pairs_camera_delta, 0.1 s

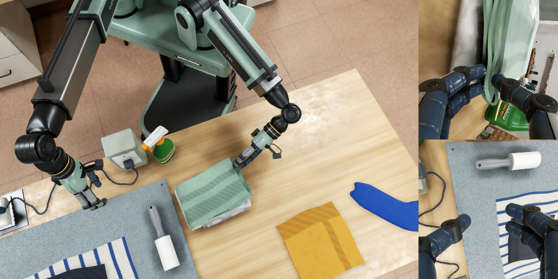R -304 145 863, 24 52 82, 29 77 -57, 40, tips 0 -29 146, 12 28 146, -12 28 146. L 100 83 1088, -67 69 28, -39 -1 -92, 6, tips 0 12 146, 12 -10 147, -12 -11 147. Camera 2008, -2 -34 -94

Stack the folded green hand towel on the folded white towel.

R: position x=+0 y=+0 z=+0 thumb thumb_x=+0 thumb_y=+0 thumb_z=+0 index index_x=+0 index_y=+0 index_z=+0 middle middle_x=+0 middle_y=+0 middle_z=+0 | L: position x=+0 y=-2 z=+0 grip=-6 thumb thumb_x=+0 thumb_y=-7 thumb_z=-1 index index_x=+0 index_y=+6 index_z=+0 middle middle_x=+0 middle_y=+6 middle_z=+0
